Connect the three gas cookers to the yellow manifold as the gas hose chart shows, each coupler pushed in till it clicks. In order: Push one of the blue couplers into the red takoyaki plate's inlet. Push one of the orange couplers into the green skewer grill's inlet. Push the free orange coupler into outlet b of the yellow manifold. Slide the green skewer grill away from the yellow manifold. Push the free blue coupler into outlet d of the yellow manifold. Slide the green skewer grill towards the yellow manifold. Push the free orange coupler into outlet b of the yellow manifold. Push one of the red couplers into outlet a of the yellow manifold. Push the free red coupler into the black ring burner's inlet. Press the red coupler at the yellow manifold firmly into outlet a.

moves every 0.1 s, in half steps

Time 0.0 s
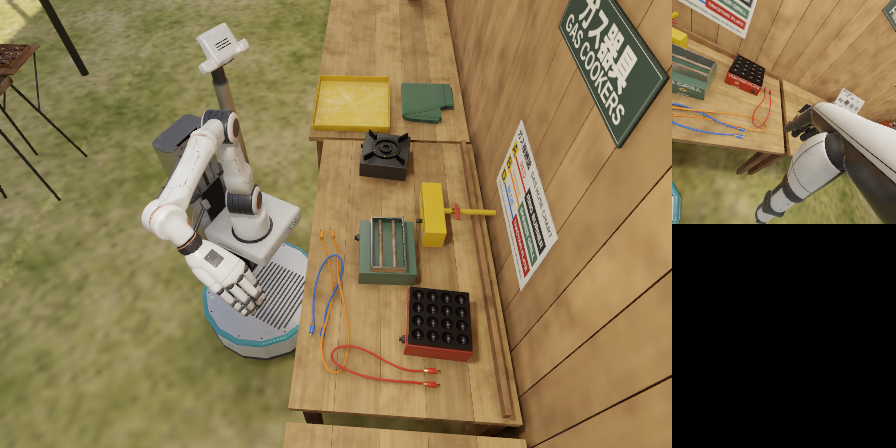C553 R427761396501600500588499453136t521485675i530648677m506649678r482650673l460647646e408711509

hold
Ri499500500m500498500
Ri497500500m500473498r500485502l500497502
Ri494500500m501437479r501441491l502469509
Ri493500499m502424446r502417458l509424494
Rm503447440r503432425l510415454
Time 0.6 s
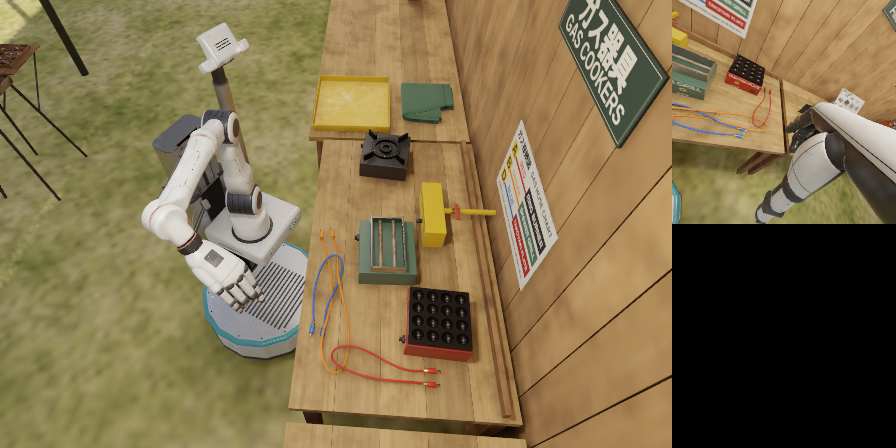C553 R427761396501600500588499453109t521484675i524647677m507583653r483587659l464606654e408711509

Rm502479459r502470436l506448436
Rl501487452
Rm500498491r501500492l500501482
Ri500501500m500500493r501500497l501502492
R502502501502506501500l501501495
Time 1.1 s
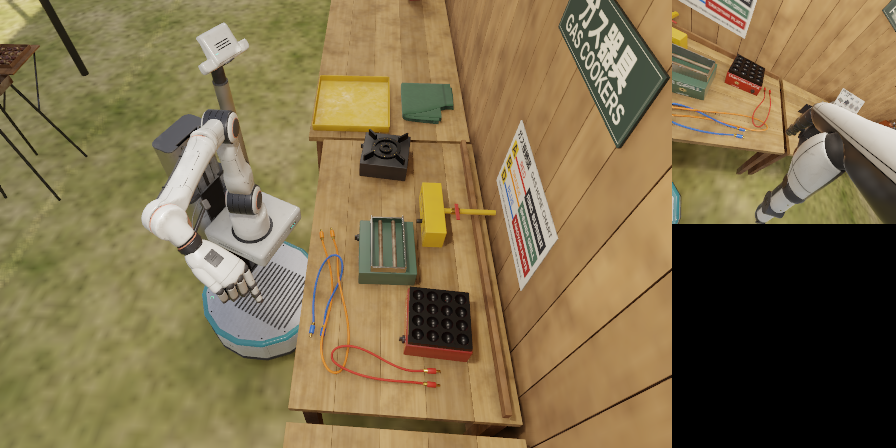C553 R427761396501600500588499453097t521484675i522643678m509561607r486557595l469555588e408711509

R506506501506514502500t500506502i500495501m500500497r500501498
R511510500508520506500t500503501i500497500m501500500r500501500
R513514501512524507500t500507501i500495500m500500501
R513516501512528507500t500510500i500492499m500500501
R513516501512532507500t500512500i500489500
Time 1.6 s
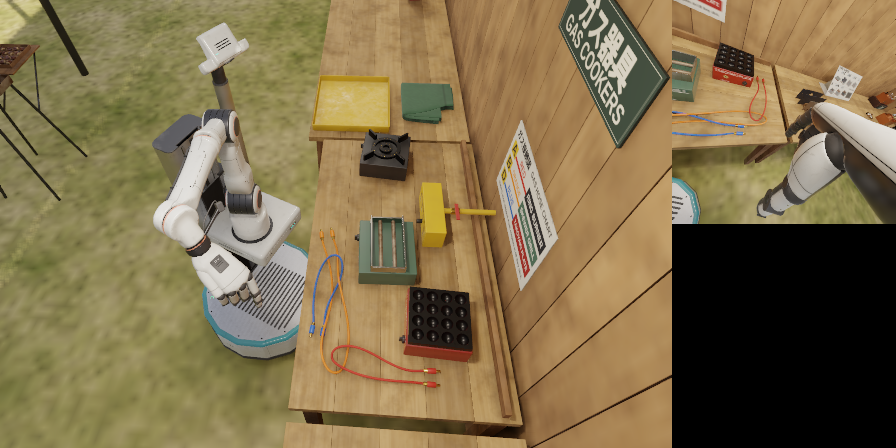C553 R429764396497599510576509436084t522493677i522636678m509562606r486558594l470555585e408711510

R513516501512532507500t500511500i500489500
R514516502514532508500t499512500i499488500
R514516502514532508500t500512500i500488500
R513516501512532507500t500511500i500488499
R513516501512532507500t500510500i500488490
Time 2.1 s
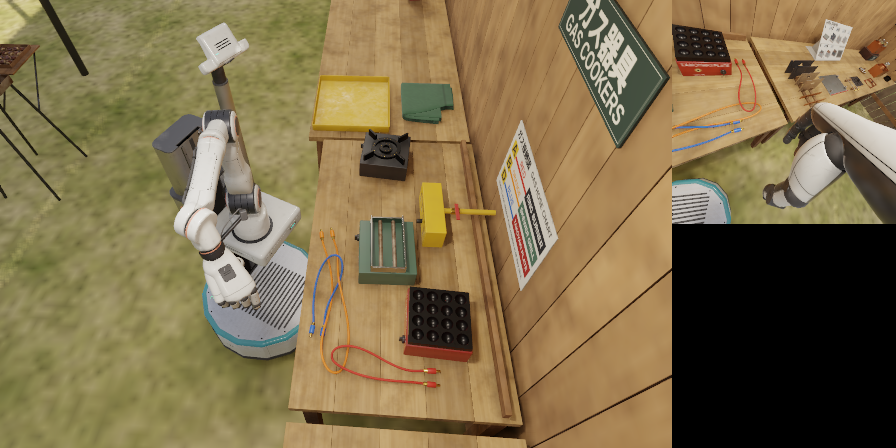C553 R432769396495597525552524418055t521512677i522616678m509562606r486558594l470555584e409711509

R511518500514530508500t500509497i501488483
R513518501514530508500t500509492i502489481
R514518502512532507500t501510484i502490489
R516518503508534506500t501507486i502490496
R517520505506534507500t500504490i500494499
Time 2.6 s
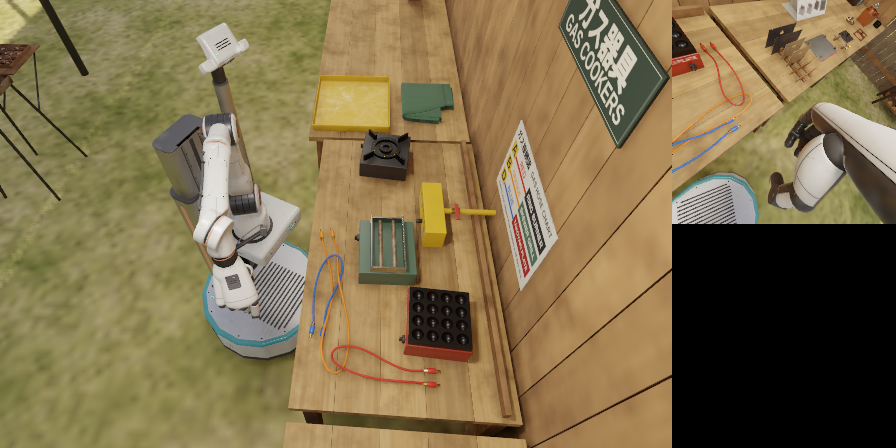C553 R436775397499593538522537410029t523529662i524596657m509562606r486558594l470555584e410711505

R522520510499534506500t501507493i500495500
R527522514493534506500t501511495i500496500
R529522515489532506500t502510497
R531522514489532506500t501507499
R531522514487534505500t501502500
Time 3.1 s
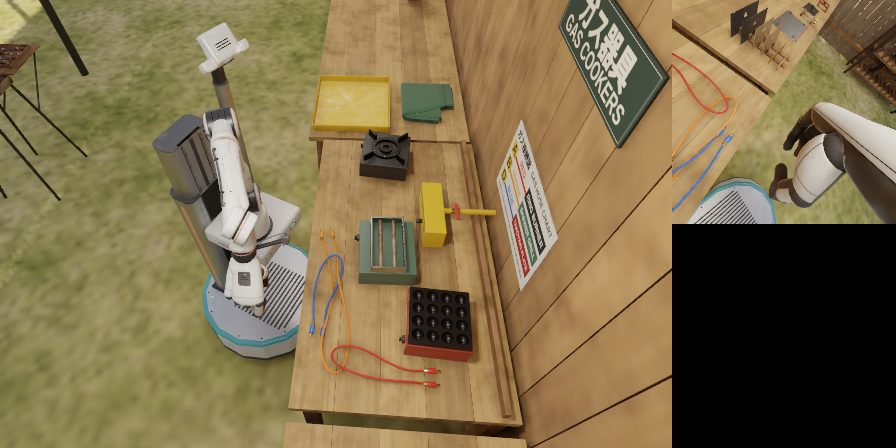C553 R443781400506595532490533406014t524541655i525590657m509562605r486558594l470555584e409710511

R531522514486534507500t500501500
R530522515486532507500t500499500
R533526514487532505500t500501499i501497499m500500499r500500499l500500499
R534526513487532505500t500502500i500499500m500501500r500499500l501500500
R535526511487534505500
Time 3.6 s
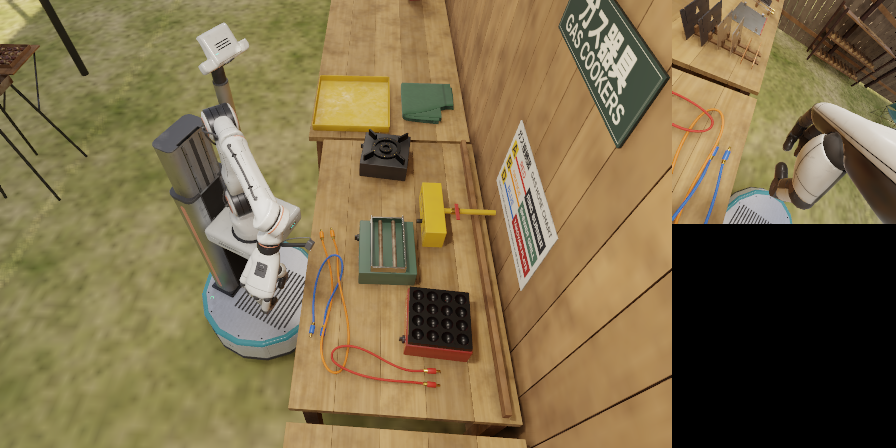C553 R452788403508598517458518411012t524542654i525589656m509562605r486557593l470555584e407711514

R535524511489534506500m500500501l500500501
R535526511489534504500
R532526512489532504500
R531526514489534506500
R529528513487534505500
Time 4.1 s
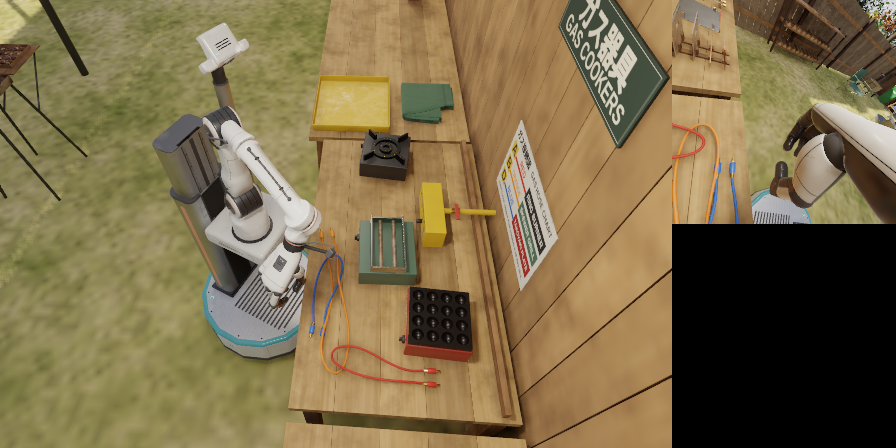C553 R460795406506600502431506428011t524543655i525589657m509562606r486557594l469555585e411711509

R528532510488532503500
R524536510488532502500
R520538509489532500500
R518542508487532499500
R516546509486534498500
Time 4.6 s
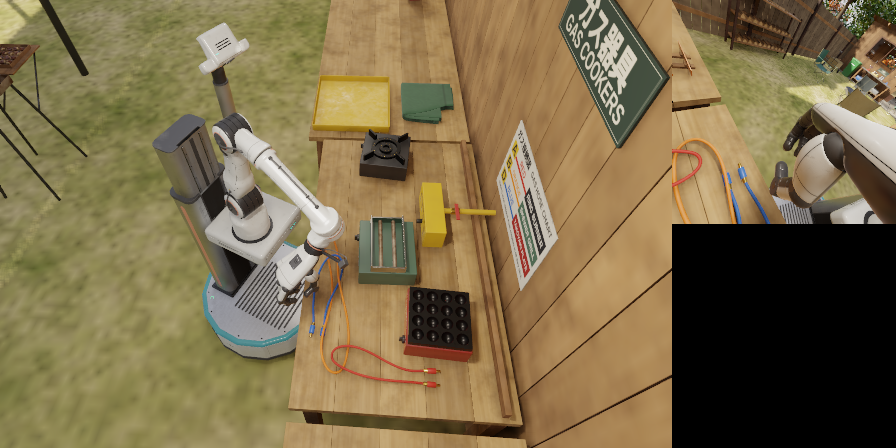C553 R467805408503599487412497453011t524543655i525589657m509562606r486557594l469555585e420712501

R514548508485534495500
R514546508485532495500
R514546508486532496500
R516546509486532496500
R516546509486532496500
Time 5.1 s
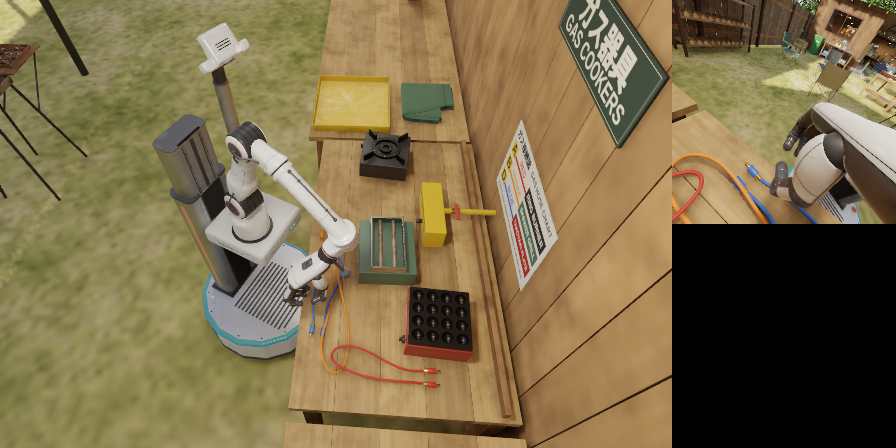C553 R471818410500596472401495485011t524543655i525589657m509562606r486557594l469555585e430715494

R516546509486532496500
R513544506486528496500
R511540505489524495500
R508532506491522496500
R507524505493518497500
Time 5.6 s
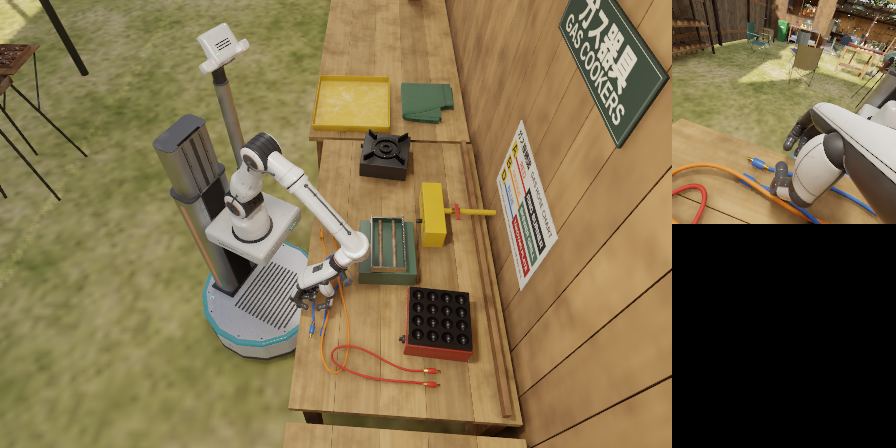C553 R475829411493592461401498512011t524543655i525589657m509562606r486557594l469555585e441720488

R506514502494510498500
hold
hold
R497498501
hold
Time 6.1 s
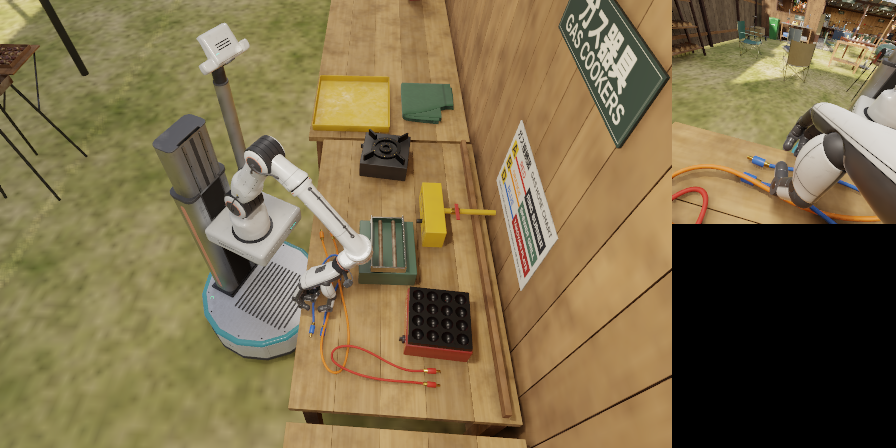C553 R475831411492591459401499516011t524543655i525589657m509562606r486557594l469555585e443721487

hold
hold
R497498501
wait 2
R497500497501500498500
R492512479499498493500
R483526458499494487500
R481532448498492484500
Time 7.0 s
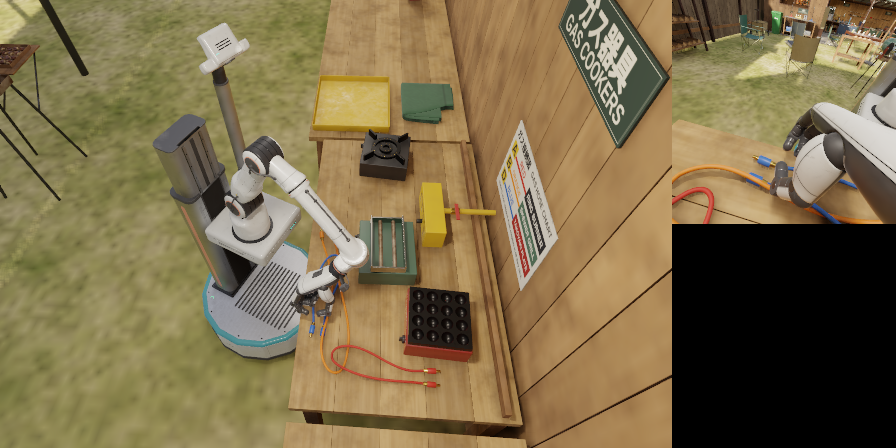C553 R474835406497591459401504514011t524543655i525589657m509562606r486557594l469555585e441721485

R480530450498494484500
R488530468498496488500
R494532489
R498528499
R497520503501500503500
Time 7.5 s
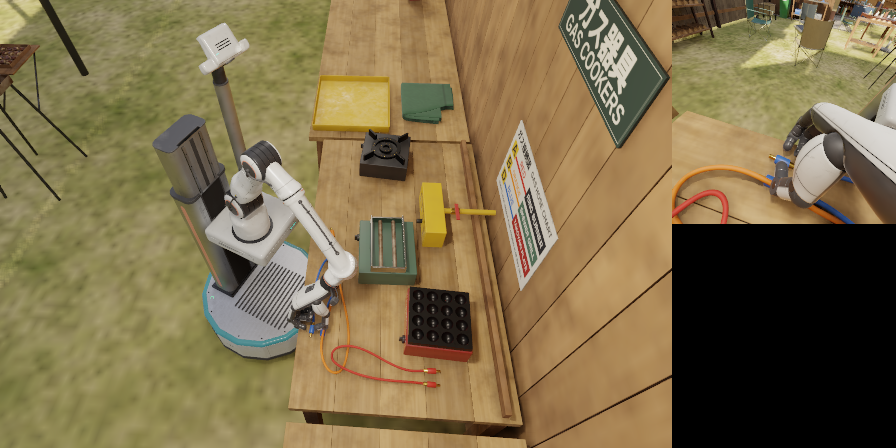C553 R472844399506591458401512511011t524543655i525589657m509562606r486557594l469555585e441722482

R492510503500502504500
R489508504501502507500
R489508504502502510500t499503499
R489510504502504510500t498505499
R488512503502504510500t498505498
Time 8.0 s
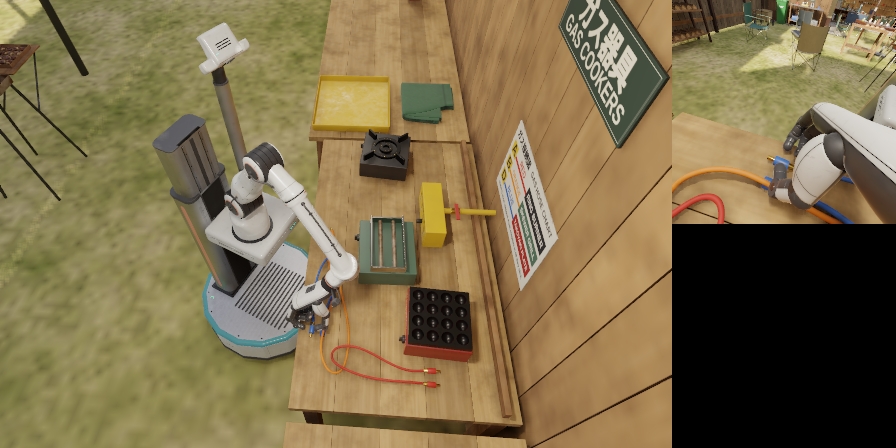C553 R471844399502591458401508513014t526540656i525589657m509562606r486557594l469555585e443723481

R486514503502502510500t498506498
R486518503502504510500t498507498
R486520503502504512500t497507498
R488520503503504514500t497507499
R488522502t498502500i501497500
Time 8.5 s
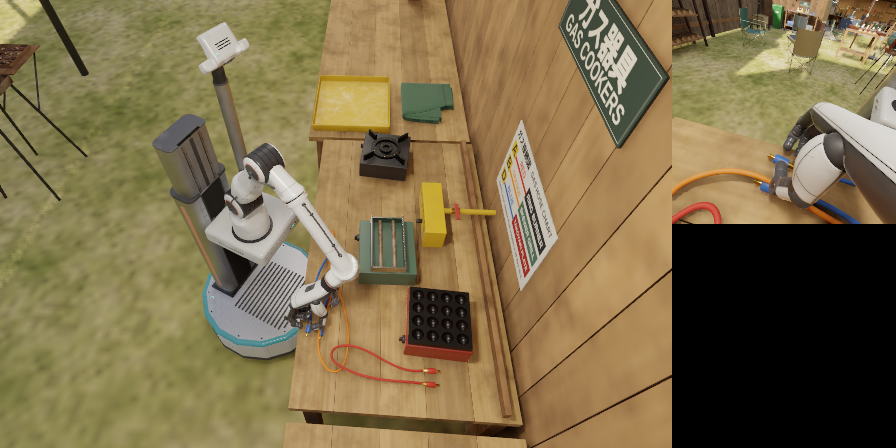C553 R469844400498591458401505516009t526545653i525589657m509562606r486557594l469555585e443724480

R494524499503502512500t498497501i501495500
Ri500494500
Ri500494500
Ri500495500
Ri501494500
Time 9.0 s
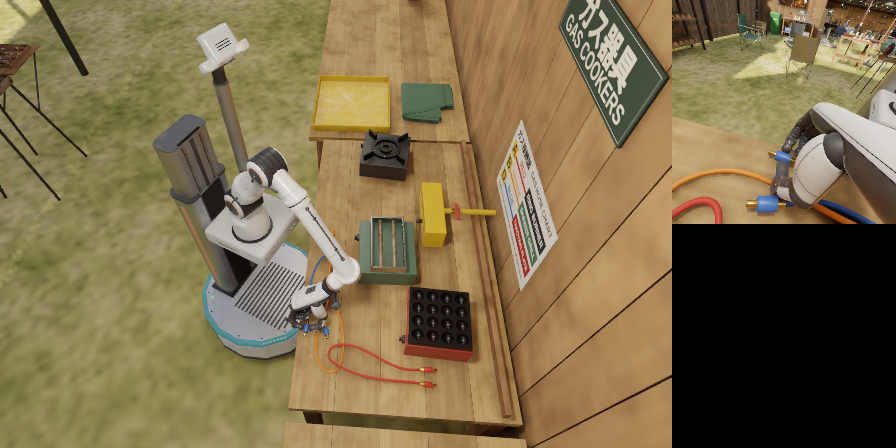C553 R468846400494591460401501516007t524544654i525583657m509561606r486557594l469555585e445725478

Ri501494500
Rt501505500i501496498m500500499l501500499
Rt501513497i502490494m500500496r500501497l501501497
Rt502520493i503484490m500499495r500500496l501501496
Rt502521492i503482489m500500495r500500496l501500496
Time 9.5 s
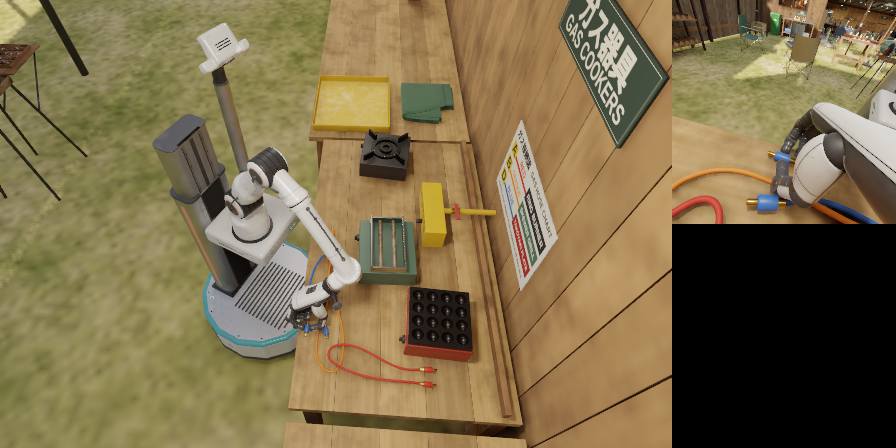C553 R468846400494591460401500516003t524546654i526579657m509561602r486557591l470556582e446726478

R496504500m500500495r499500496l501501496
Rm500500495r499500496
Rm500500496r500501496l500501497
Rm500500496r500501496l500500497
Ri500482489m500500496r500501496l500501497
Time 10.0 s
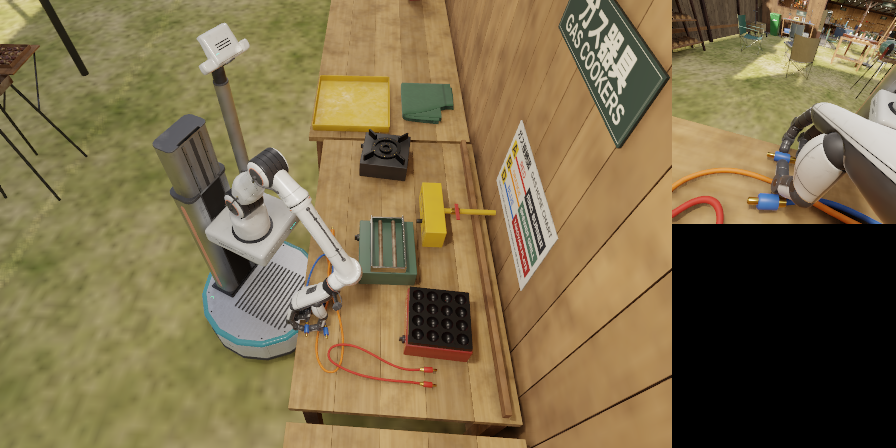C553 R468846400493591460401500517002t524547654i530578657m509561595r486557585l470557577e446726478

Rm500500496r500501496l500501497
R497500501
R501478503m500502498r499502498l500501498
R505452504497500501500
R507430514492498503500
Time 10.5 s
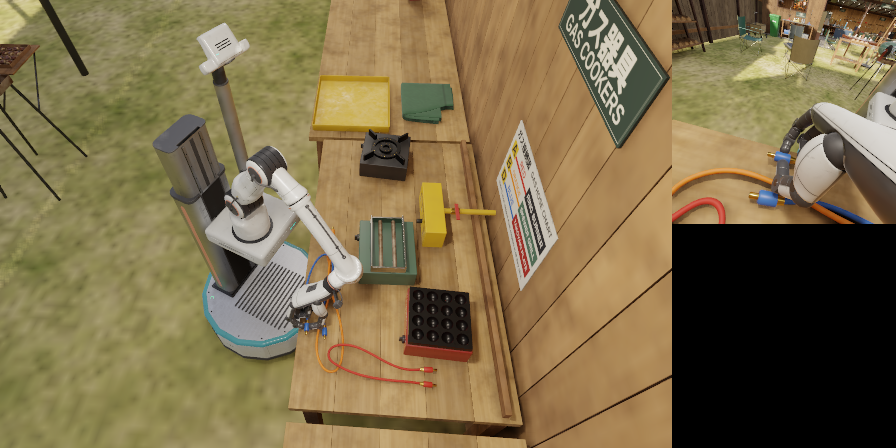C553 R468843400493591460401500517002t523547654i528578657m509563590r486559581l469559573e444724480

R507420525486496503500t503520491m500501499r500502498l500500499
R505414535480496502500
R501408542476496505500
R501402548473496506500
R499404548474496504500
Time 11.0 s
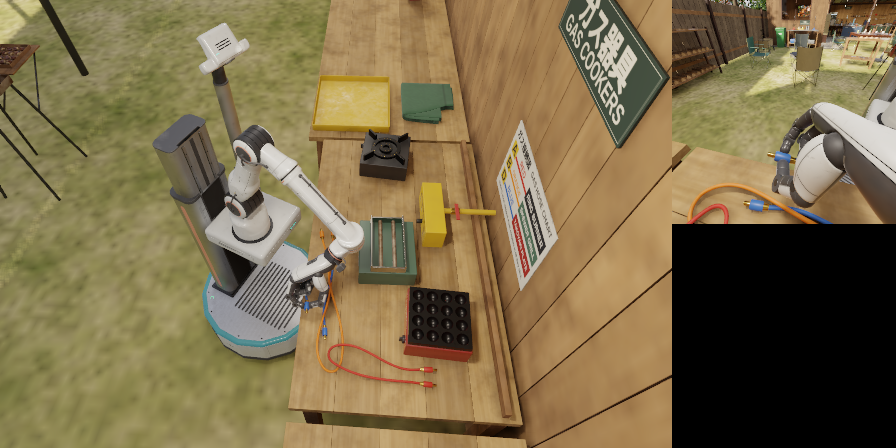C553 R470816409493581442401500512003t523547654i528579657m509564589r486561579l468559572e433716495

R501404544474496504500
R502402540475496502500
R504402537476496500500
R503404534476496500500
R503400532475496498500
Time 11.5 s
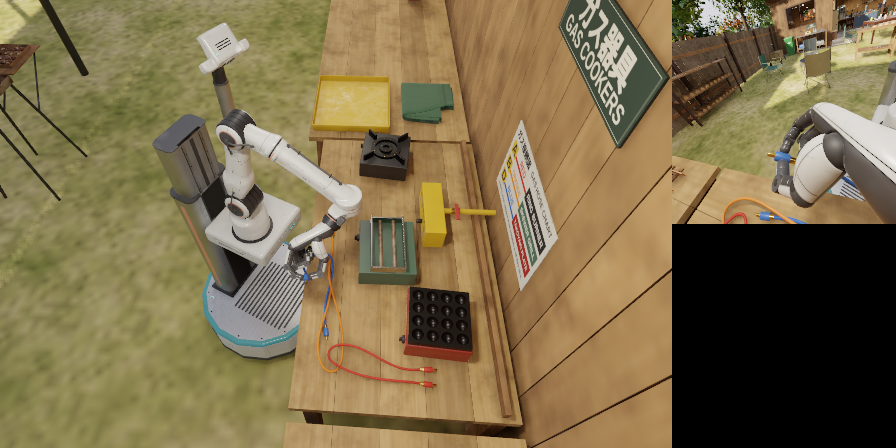C553 R471789419496566425400502506003t523547654i528579657m509564589r486561579l468559572e419711507

R504398530476494496500
R505398528477494497500
R505398528477494497500
R505400528476494496500
R503402528476494496500
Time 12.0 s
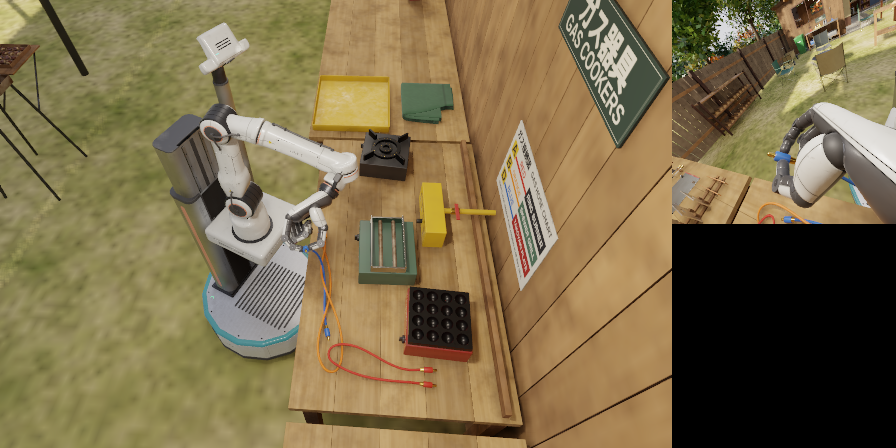C553 R473761427505549413400507498003t523547654i528579657m509564589r486561579l468559572e406711512

R505400524476494496500
R507400518478494495500
R507398518477494497500
R506400516479494498500
R506396507481494498500
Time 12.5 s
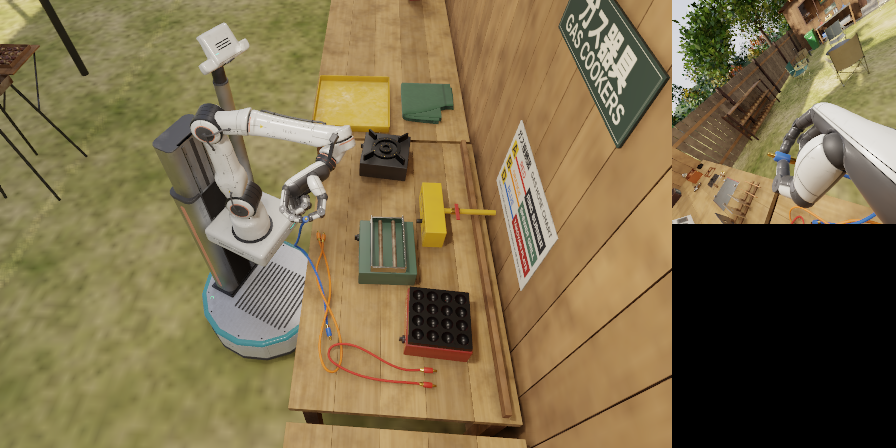C553 R475732433512531406401509490002t523548654i528578657m509564589r486561579l468559572e398711513

R506394496483492499500
R506390487484492502500
R505390485486492503500
R506394487486492503500
R505396489486492503500
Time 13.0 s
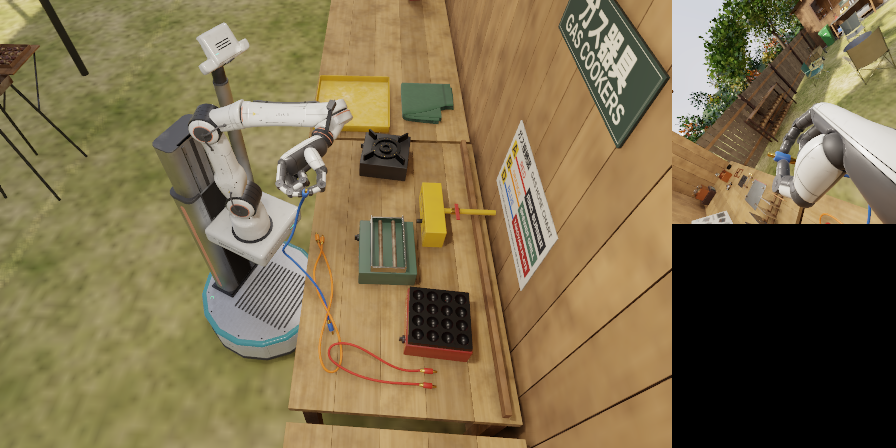C553 R477703431519520404402506482002t522548654i528578657m509564589r486561579l468559572e397711513

R505396489487492501500
R503394488487492501500
R505394489486492503500
R507400488486490503500
R511398481485488500500
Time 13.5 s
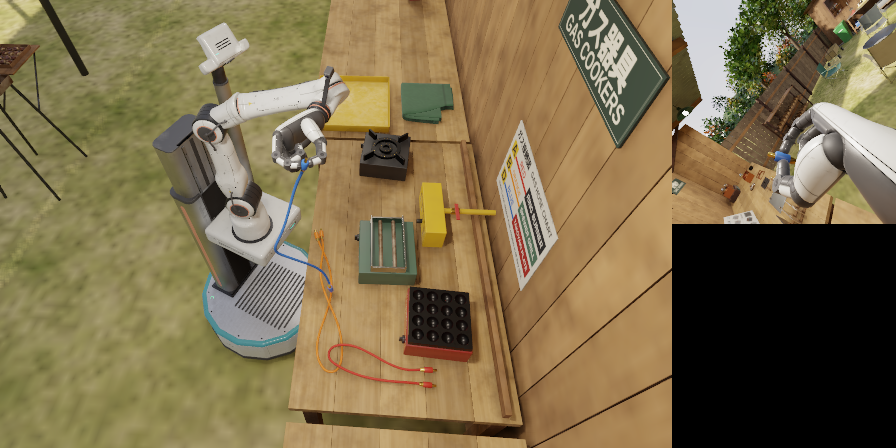C553 R479673427526510404403502474002t522548654i528578657m509564589r486561579l468559572e401711512

R515408471487484501500
R521428457487480499500
R528454447490478498500
R529474449492480499500
R521486461494482499500
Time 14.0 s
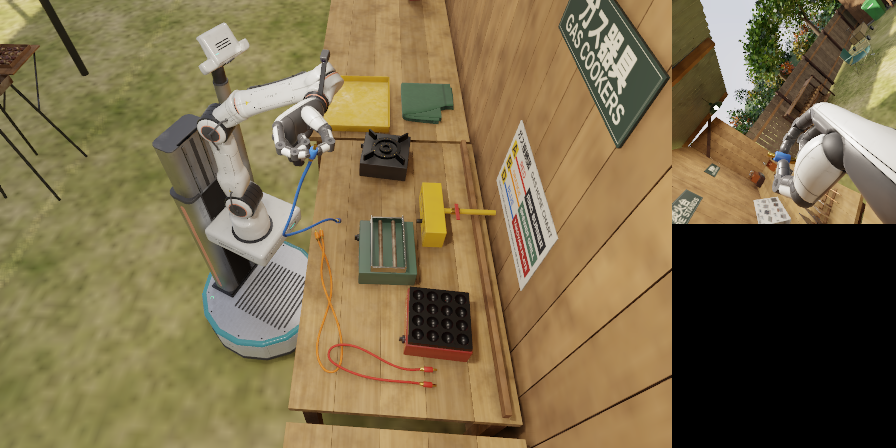C553 R486657417540502408408500460002t522548654i528578657m509564589r486561579l468559572e405711512

R509494480
R500500496498496499500
hold
hold
hold
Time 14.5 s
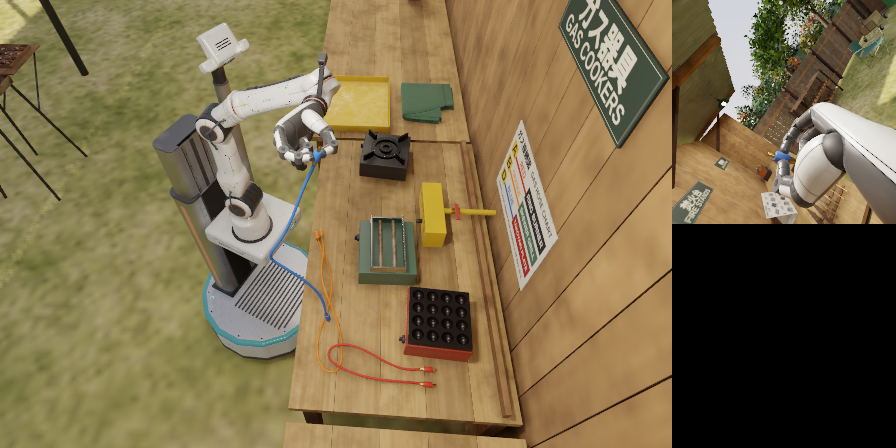C553 R488655413545500411411500455002t522548654i528578657m509564589r486561579l468559572e404711513

hold
hold
R499502497t506520491
hold
R498500499
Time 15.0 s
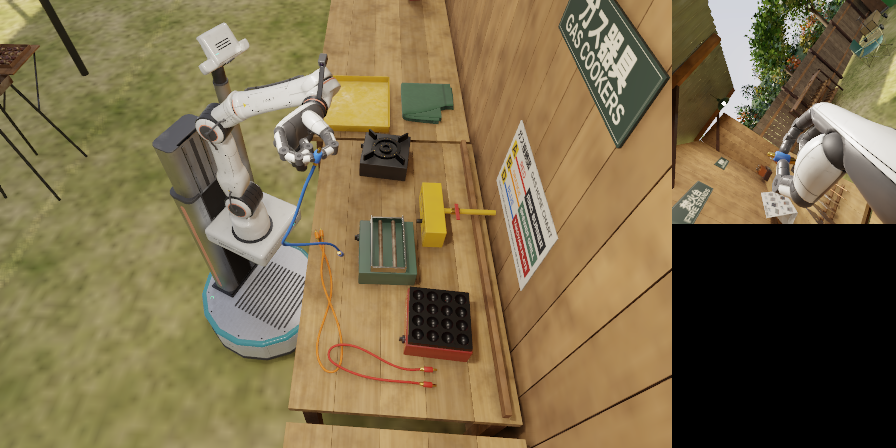C553 R488656413545500411411500455002t523548655i528578657m509564589r486561579l468559572e404711513

hold
hold
hold
hold
hold
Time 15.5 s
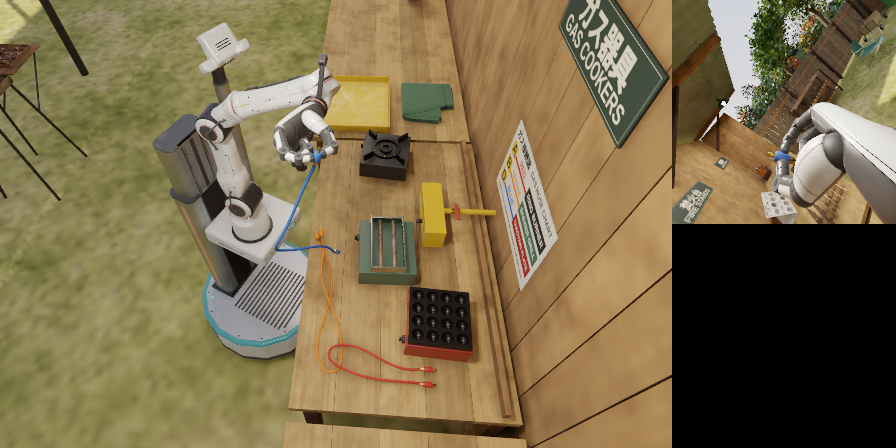C553 R488656413545500411411500455002t523548655i528578657m509564589r486561579l468559572e403711513

hold
hold
hold
hold
hold
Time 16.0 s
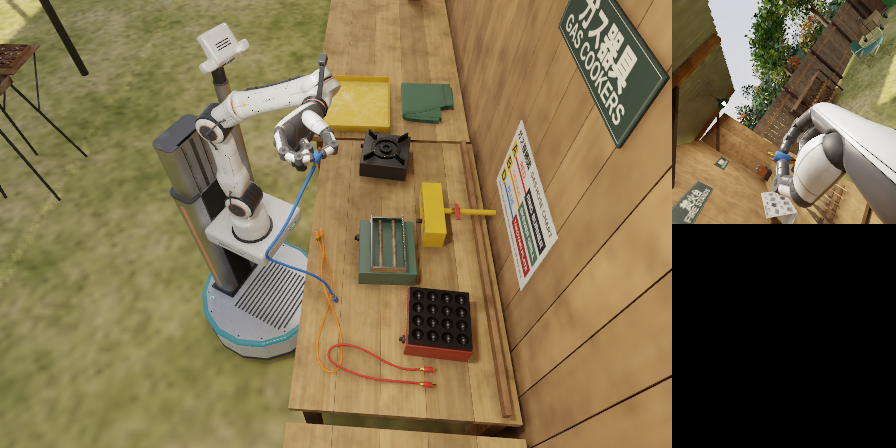C553 R488656413545500411411500455002t523548655i528578657m509564589r486561579l468559572e403711513

hold
hold
hold
hold
hold
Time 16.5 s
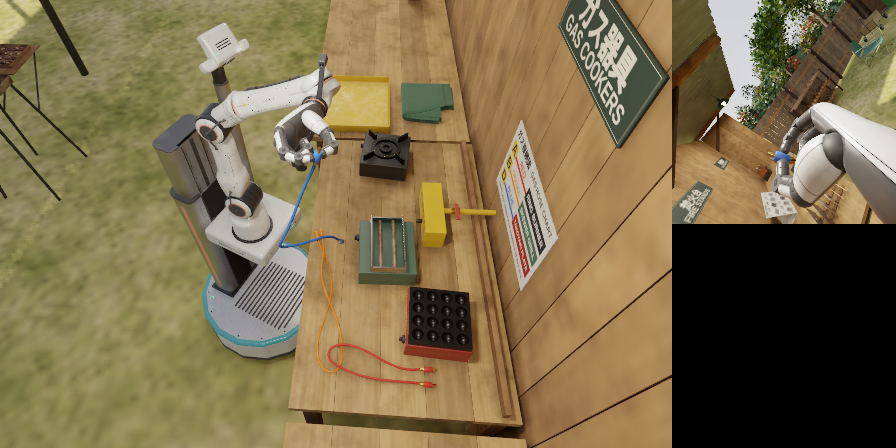C553 R488656413545500411411500455002t523548655i528578657m509564589r486561579l468559572e403711513

hold
hold
hold
hold
hold
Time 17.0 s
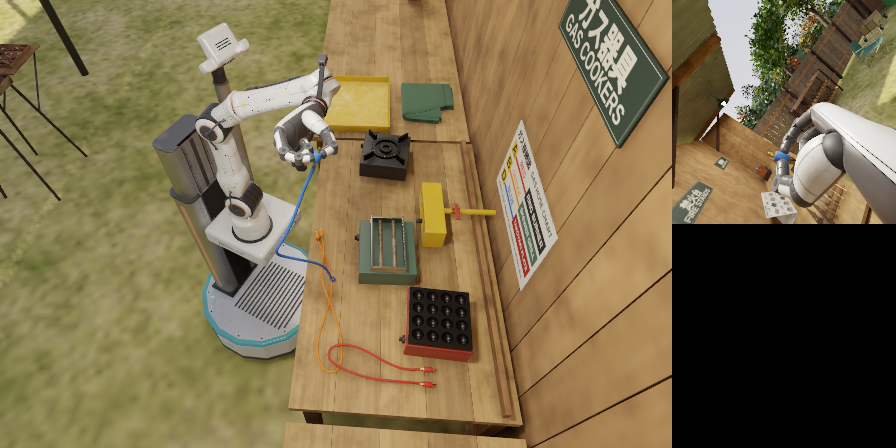C553 R488656413545500411411500455002t523548655i528578657m509564589r486561579l468559572e403711513

hold
hold
hold
hold
hold
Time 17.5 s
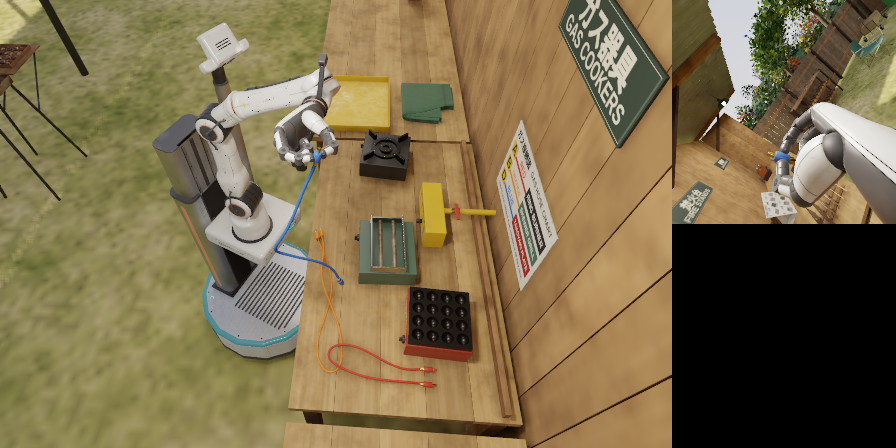C553 R488656413545500411411500455002t523548655i528578657m509564589r486561579l468559572e403711513

hold
hold
hold
hold
hold
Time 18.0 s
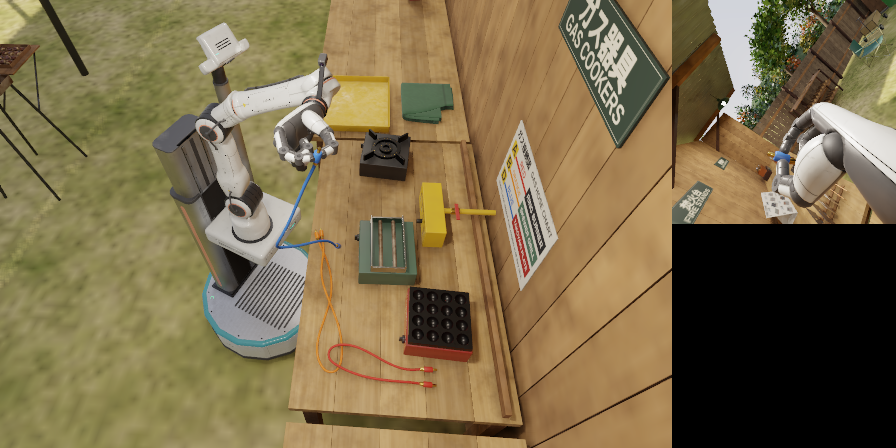C553 R488656413545500411411500455002t523548655i528578657m509564589r486561579l468559572e403711513

hold
hold
hold
hold
hold
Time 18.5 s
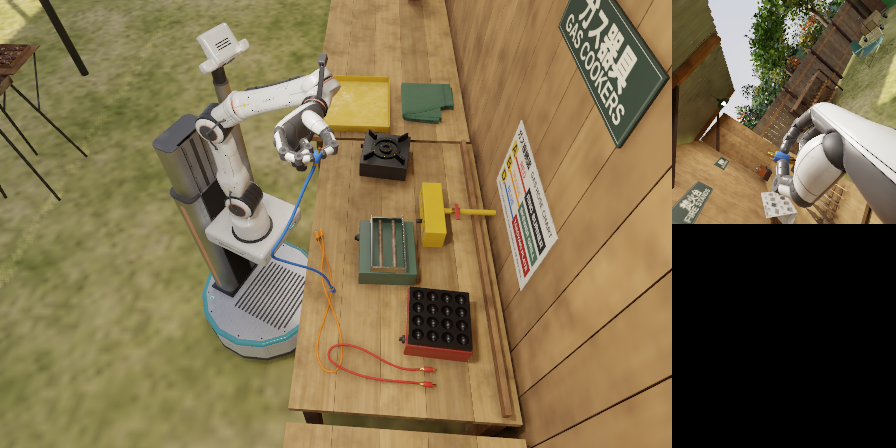C553 R488656413545500411411500455002t523548655i528578657m509564589r486561579l468559572e403711513

hold
hold
hold
hold
hold
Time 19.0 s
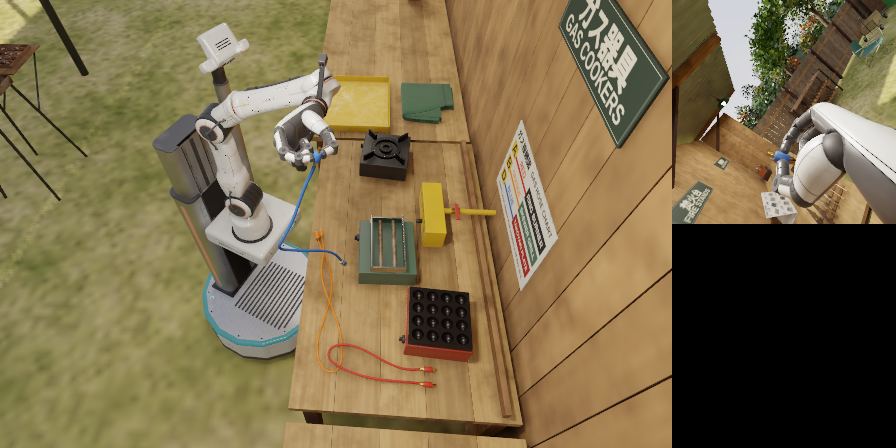C553 R488656413545500411411500455002t523548655i528578657m509564589r486561579l468559572e403711513

hold
hold
hold
hold
hold
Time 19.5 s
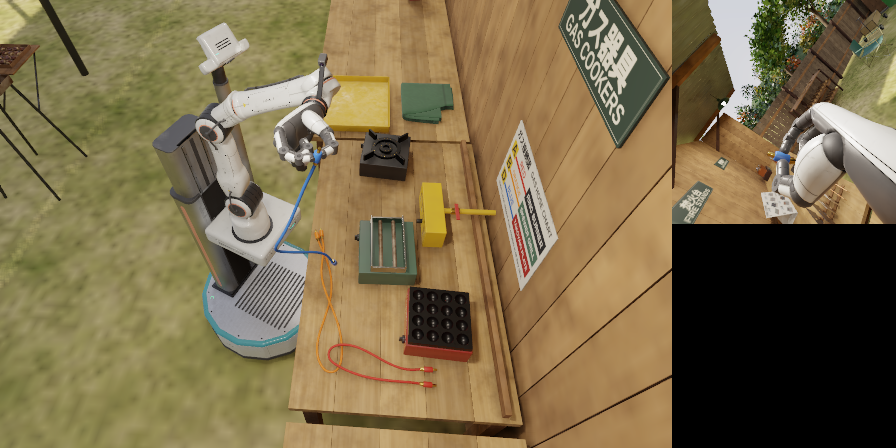C553 R488656413545500411411500455002t523548655i528578657m509564589r486561579l468559572e403711513

hold
hold
hold
hold
hold
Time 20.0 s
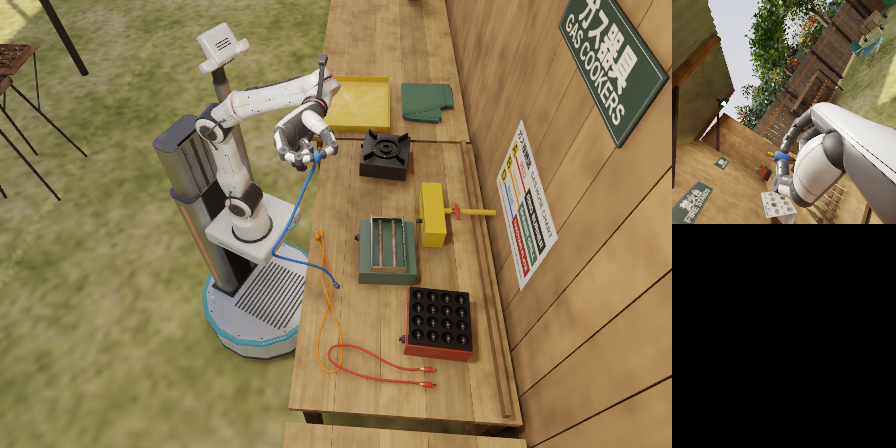C553 R488656413545500411411500455002t523548655i528578657m509564589r486561579l468559572e403711513

hold
hold
hold
Rt505520490i502482490
hold
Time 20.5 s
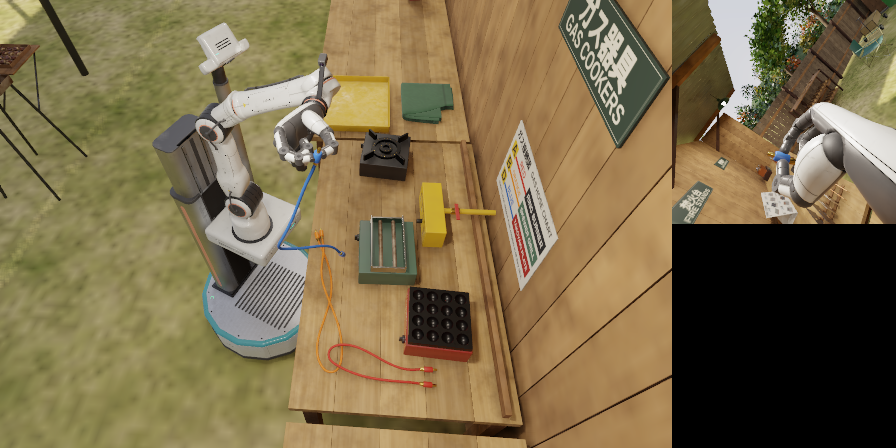C553 R488656413545500411411500455002t523548655i526578657m509564589r486561579l468559572e403711513

hold
hold
hold
hold
hold
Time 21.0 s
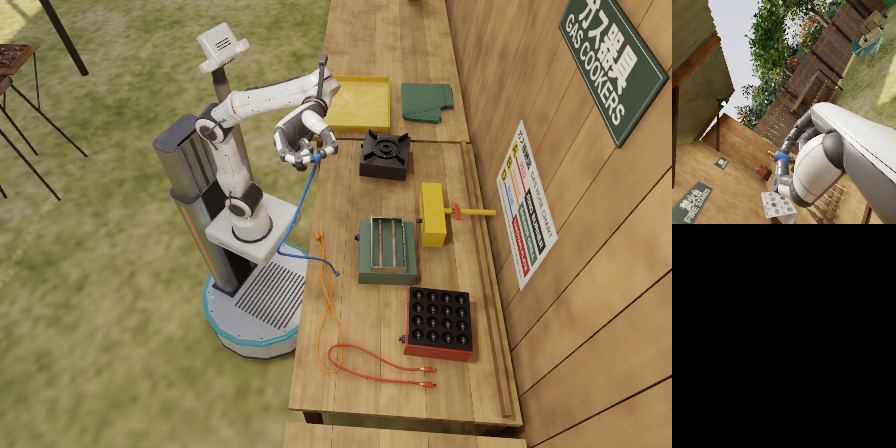C553 R488656413545500411411500455002t524548655i526578657m509564589r486561579l468559572e403711513

hold
hold
hold
Rt503520490
hold
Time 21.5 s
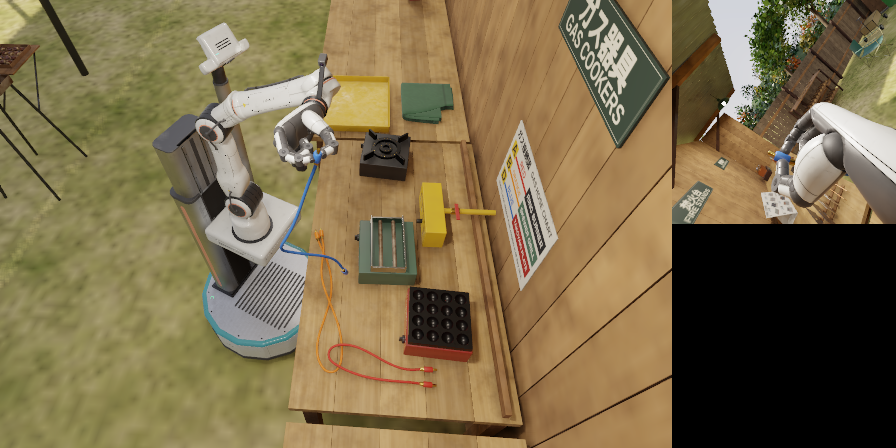C553 R488656413545500411411500455002t524548655i526578657m509564589r486561579l468559572e403711513

hold
hold
hold
hold
hold
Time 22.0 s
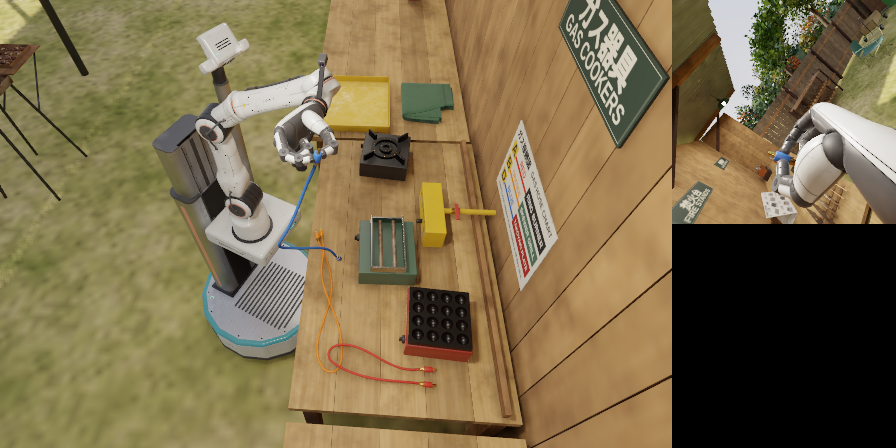C553 R488656413545500411411500455002t523548655i526578657m509564589r486561579l468559572e403711513

hold
hold
hold
hold
hold
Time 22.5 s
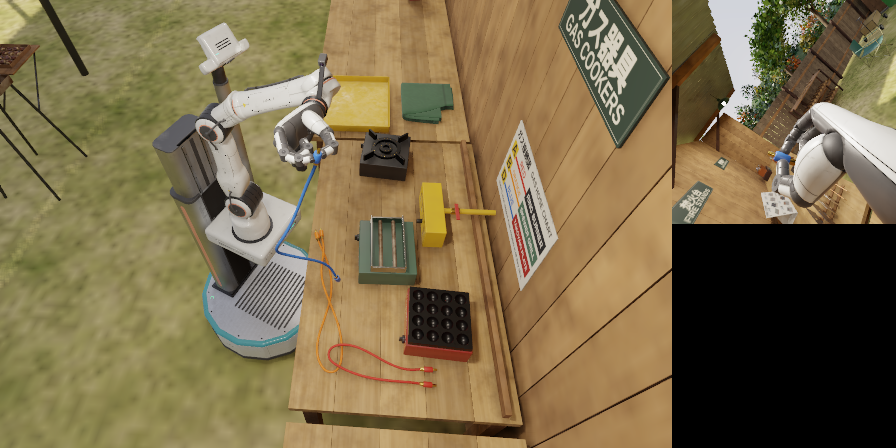C553 R488656413545500411411500455002t523548655i526578657m509564589r486561579l468559572e403711513

hold
hold
hold
hold
hold
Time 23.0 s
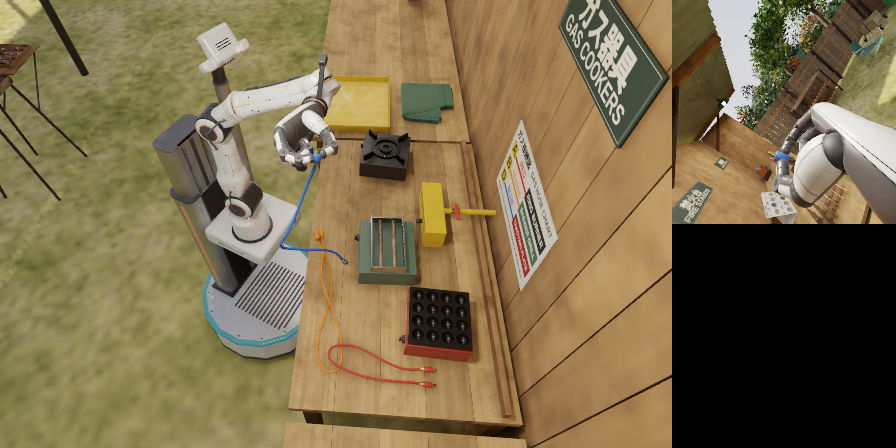C553 R488656413545500411411500455002t523548655i526578657m509564589r486561579l468559572e403711513

hold
Rt502520490
hold
hold
hold
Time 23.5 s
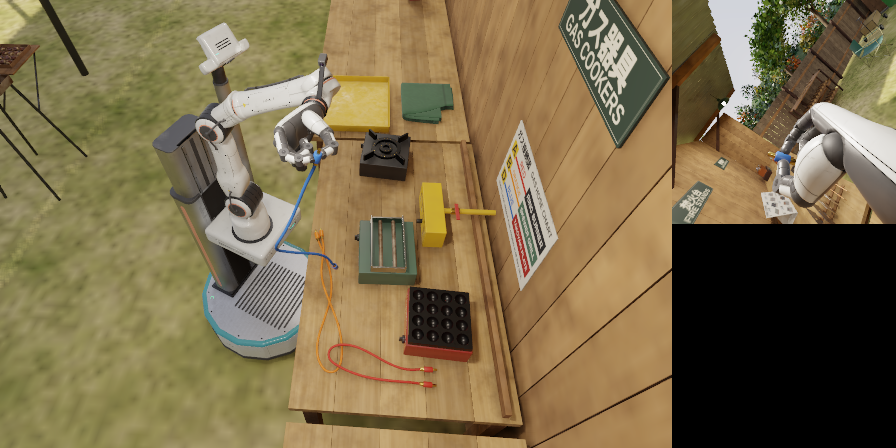C553 R488656413545500411411500455002t522548654i526579657m509564589r486561579l468559572e403711513

hold
hold
hold
hold
hold
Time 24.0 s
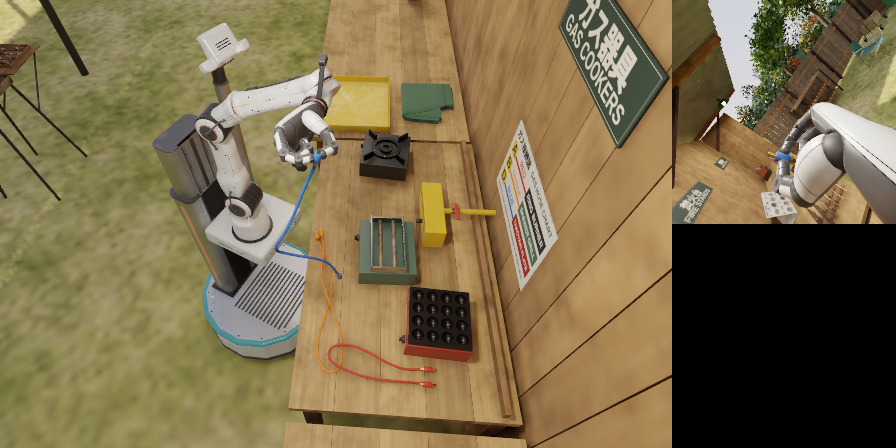C553 R488656413545500411411500455002t522548654i526579657m509564589r486561579l468559572e403711513

hold
hold
hold
hold
hold
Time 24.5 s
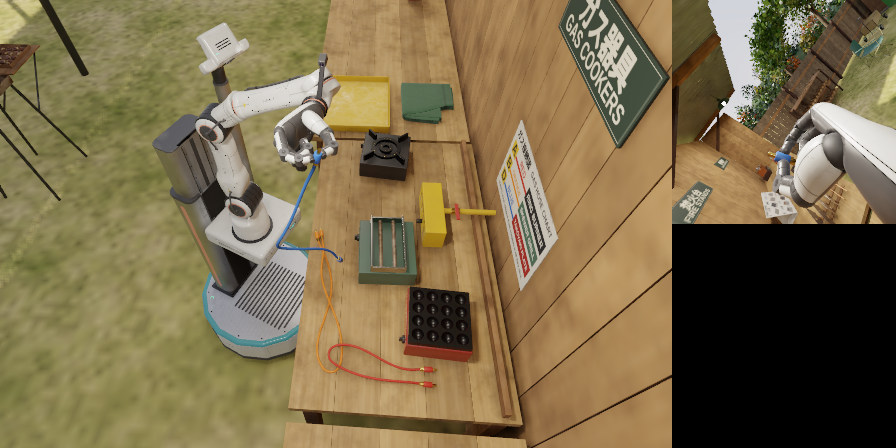C553 R488656413545500411411500455002t522548654i526579657m509564589r486561579l468559572e403711513

hold
hold
hold
hold
hold
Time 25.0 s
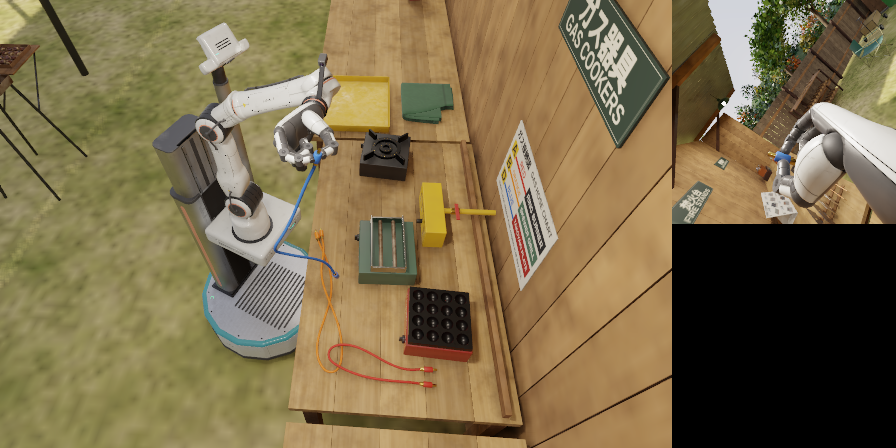C553 R488656413545500411411500455002t522548654i526579657m509564589r486561579l468559572e403711513

hold
hold
hold
hold
hold
